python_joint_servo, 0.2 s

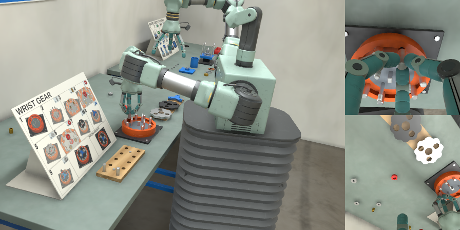R joints 8 133 3 113 -78 101 77, 311 -420 295, 0 0 -100, 0 100 0, 142, tips 0 -82 147, 71 41 147, -71 41 147. L joints 101 -9 -99 79 -108 98 -16, 445 -144 80, 0 0 -100, 31 -95 0, 7, tips 0 11 146, 11 -6 146, -9 -5 146. Torso joints 316. Base. Camera 262 1250 676, 0 -92 -39, -99 -4 11
right.servo_j([0.137, 2.318, 0.045, 1.967, -1.356, 1.765, 1.343])
right.gripper.move(0.142)
right.move_thumb(0.000, -0.082, 0.147)
right.move_index(0.071, 0.041, 0.147)
right.move_middle(-0.071, 0.041, 0.147)
left.servo_j([1.755, -0.150, -1.728, 1.379, -1.881, 1.708, -0.277])
left.gripper.move(0.007)
left.move_thumb(0.000, 0.011, 0.146)
left.move_index(0.011, -0.006, 0.146)
left.move_middle(-0.009, -0.005, 0.146)
torso.move(0.316)
base.move(0.000, 0.000, 0.000)

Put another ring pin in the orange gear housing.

left.servo_j([1.744, -0.150, -1.734, 1.378, -1.887, 1.699, -0.273])
left.gripper.move(0.000)
left.move_thumb(0.000, 0.001, 0.141)
left.move_index(-0.001, 0.002, 0.139)
left.move_middle(0.004, 0.002, 0.138)
